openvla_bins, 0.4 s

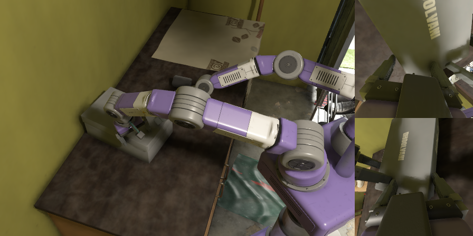R -65 -15 1310, -76 48 43, 19 -47 86, 94. L -157 64 1244, 16 47 87, 86 -49 11, 94. Camera 1082, 0 -67 -74

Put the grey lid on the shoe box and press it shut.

129 129 129 128 128 128 255 128 129 129 128 128 128 255
